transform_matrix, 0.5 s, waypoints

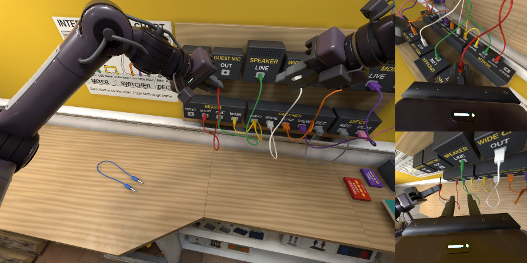R 488 -226 463, 57 42 -71, -2 -86 -52, 30. L 562 -73 412, 40 -69 -60, 15 70 -70, 12. Base. Head -2 44. Camera 138 -5 654, 72 -3 -70, -4 -100 0
right matrix: 0.823 -0.018 0.568 0.488 -0.306 -0.857 0.415 -0.226 0.479 -0.515 -0.710 0.463; gripper: 0.030
left matrix: -0.905 0.149 0.399 0.562 -0.191 0.695 -0.693 -0.073 -0.380 -0.703 -0.601 0.412; gripper: 0.012
base: 0.000 0.000 0.000
head: -0.042 0.768

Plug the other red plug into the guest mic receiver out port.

right matrix: 0.823 -0.017 0.568 0.488 -0.305 -0.857 0.416 -0.225 0.480 -0.515 -0.710 0.463
left matrix: -0.903 0.149 0.404 0.584 -0.196 0.694 -0.693 -0.092 -0.383 -0.704 -0.597 0.423; gripper: 0.000
